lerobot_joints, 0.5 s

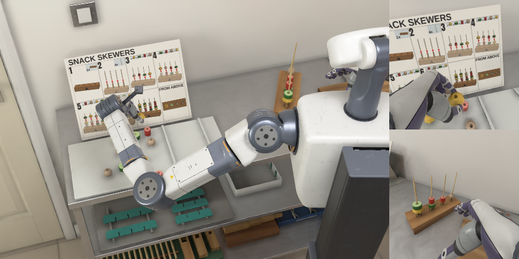R joints 74 56 -85 115 -118 36 -124, 535 -93 153, -3 48 -88, 94 32 14, 96, tips 15 -12 123, 21 106 124, 4 106 125, -13 107 122, -28 104 102. L joints -28 55 48 89 86 -65 5, 411 612 116, 21 -45 -87, -91 -41 0, 13, tips 15 -28 124, 15 -68 125, 7 -44 67, -10 -41 59, -22 -41 53. Torso joints 731. Base. Camera -840 372 1261, 72 3 -69, 2 -100 -1
{"right_j1.pos": 73.8, "right_j2.pos": 56.1, "right_j3.pos": -84.6, "right_j4.pos": 115.2, "right_j5.pos": -117.5, "right_j6.pos": 36.2, "right_j7.pos": -123.7, "right_grip.pos": 100, "right_thumb_x.pos": 15.0, "right_thumb_y.pos": -12.0, "right_thumb_z.pos": 123.1, "right_index_x.pos": 21.1, "right_index_y.pos": 105.7, "right_index_z.pos": 124.2, "right_middle_x.pos": 4.0, "right_middle_y.pos": 106.2, "right_middle_z.pos": 125.3, "right_ring_x.pos": -12.5, "right_ring_y.pos": 106.7, "right_ring_z.pos": 121.6, "right_little_x.pos": -28.1, "right_little_y.pos": 104.4, "right_little_z.pos": 102.2, "left_j1.pos": -28.1, "left_j2.pos": 55.3, "left_j3.pos": 48.4, "left_j4.pos": 89.4, "left_j5.pos": 86.4, "left_j6.pos": -65.2, "left_j7.pos": 5.0, "left_grip.pos": 14, "left_thumb_x.pos": 15.0, "left_thumb_y.pos": -28.1, "left_thumb_z.pos": 124.4, "left_index_x.pos": 15.4, "left_index_y.pos": -68.1, "left_index_z.pos": 125.4, "left_middle_x.pos": 6.6, "left_middle_y.pos": -44.0, "left_middle_z.pos": 66.7, "left_ring_x.pos": -9.7, "left_ring_y.pos": -41.1, "left_ring_z.pos": 59.0, "left_little_x.pos": -21.5, "left_little_y.pos": -40.5, "left_little_z.pos": 53.5, "t1.pos": 730.9, "forward.pos": 0.0, "left.pos": 0.0, "turn_left.pos": 0.0}

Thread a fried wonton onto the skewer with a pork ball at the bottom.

{"right_j1.pos": 73.8, "right_j2.pos": 56.1, "right_j3.pos": -84.6, "right_j4.pos": 115.2, "right_j5.pos": -117.5, "right_j6.pos": 36.2, "right_j7.pos": -123.7, "right_grip.pos": 100, "right_thumb_x.pos": 14.9, "right_thumb_y.pos": -11.9, "right_thumb_z.pos": 123.1, "right_index_x.pos": 21.1, "right_index_y.pos": 105.6, "right_index_z.pos": 124.2, "right_middle_x.pos": 3.9, "right_middle_y.pos": 106.2, "right_middle_z.pos": 125.3, "right_ring_x.pos": -12.6, "right_ring_y.pos": 106.7, "right_ring_z.pos": 121.6, "right_little_x.pos": -28.2, "right_little_y.pos": 104.3, "right_little_z.pos": 102.2, "left_j1.pos": -25.8, "left_j2.pos": 56.8, "left_j3.pos": 39.2, "left_j4.pos": 103.0, "left_j5.pos": 81.1, "left_j6.pos": -61.5, "left_j7.pos": 18.4, "left_grip.pos": 0, "left_thumb_x.pos": 15.3, "left_thumb_y.pos": -33.5, "left_thumb_z.pos": 123.3, "left_index_x.pos": 15.3, "left_index_y.pos": -62.8, "left_index_z.pos": 124.5, "left_middle_x.pos": 6.5, "left_middle_y.pos": -44.0, "left_middle_z.pos": 67.1, "left_ring_x.pos": -9.8, "left_ring_y.pos": -41.2, "left_ring_z.pos": 58.9, "left_little_x.pos": -21.2, "left_little_y.pos": -40.0, "left_little_z.pos": 54.0, "t1.pos": 730.3, "forward.pos": -0.1, "left.pos": -0.1, "turn_left.pos": 0.0}
